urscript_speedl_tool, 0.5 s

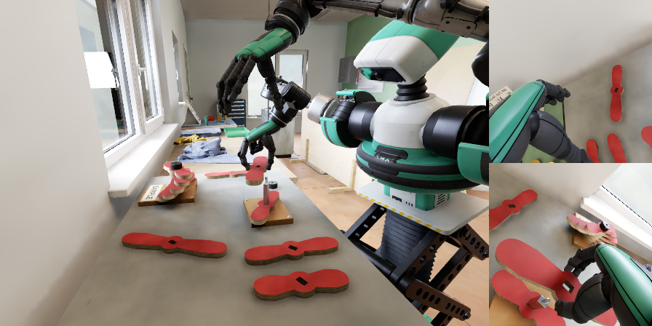R 34 213 675, 1 100 0, -99 1 17, 45, tips 15 16 124, 24 74 125, 6 76 125, -10 42 56, -22 41 51. L 15 29 477, 0 100 0, 92 0 39, 96, tips 15 12 123, 21 -106 124, 4 -106 125, -13 -107 122, -28 -104 102. Base. Camera 362, -1 29 96, 100 2 0

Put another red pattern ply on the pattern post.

speedl(in_tool([0.025, -0.051, 0.029, 0.01, -0.02, -0.01]), a=5) # right
rq_move(176) # right
set_thumb([0.000, 0.000, 0.000]) # right
set_index([0.000, 0.000, 0.000]) # right
set_middle([0.000, 0.000, 0.000]) # right
set_ring([0.000, 0.000, 0.000]) # right
set_little([0.000, 0.000, 0.000]) # right
speedl(in_tool([0.000, 0.000, 0.000, 0.00, 0.00, 0.00]), a=5) # left
rq_move(0) # left
set_thumb([0.000, 0.000, 0.000]) # left
set_index([0.000, 0.000, 0.000]) # left
set_middle([0.000, 0.000, 0.000]) # left
set_ring([0.000, 0.000, 0.000]) # left
set_little([0.000, 0.000, 0.000]) # left
set_base([0.000, 0.000, 0.000])
